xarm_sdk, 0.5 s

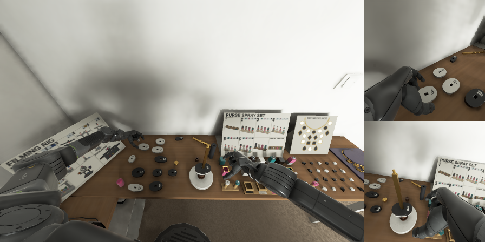R 390 -96 973, -1 46 -89, 100 2 0, 56, tips 15 -2 125, 15 95 125, 6 43 74, -10 40 66, -21 39 60. L 503 436 834, 0 -54 -84, -100 0 0, 41, tips 15 -9 125, 15 -85 125, 6 -44 75, -10 -41 66, -21 -39 59. Base. Head 15 42. Camera 72 24 1494, 72 19 -66, 26 -97 0
right.set_servo_cartesian([389.8, -96.1, 973.2, -179.9, -27.6, 91.3])
right.set_gripper_position(494)
right.move_thumb(15.0, -1.6, 124.6)
right.move_index(15.0, 95.2, 125.3)
right.move_middle(6.4, 43.3, 74.1)
right.move_ring(-9.9, 40.4, 65.9)
right.move_little(-21.3, 39.3, 59.7)
left.set_servo_cartesian([502.8, 435.6, 834.0, 179.9, -32.4, -89.8])
left.set_gripper_position(359)
left.move_thumb(14.8, -8.6, 124.5)
left.move_index(15.3, -84.7, 125.3)
left.move_middle(6.3, -43.6, 74.7)
left.move_ring(-9.7, -40.5, 65.7)
left.move_little(-20.9, -38.7, 59.2)
base.move(0.0, 0.0, 0.0)
head.move(15.1, 41.5)

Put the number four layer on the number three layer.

right.set_servo_cartesian([390.0, -96.0, 972.9, -179.9, -27.6, 91.3])
right.set_gripper_position(500)
right.move_thumb(15.1, -1.7, 124.6)
right.move_index(15.1, 95.3, 125.3)
right.move_middle(6.4, 43.3, 74.3)
right.move_ring(-10.0, 40.3, 65.4)
right.move_little(-20.8, 39.5, 59.1)
left.set_servo_cartesian([513.3, 462.8, 819.9, 180.2, -31.9, -88.6])
left.set_gripper_position(360)
left.move_index(15.3, -84.9, 125.3)
left.move_middle(6.3, -43.6, 74.8)
left.move_little(-21.4, -38.6, 58.9)
base.move(0.1, 0.2, 0.0)
head.move(15.2, 41.5)
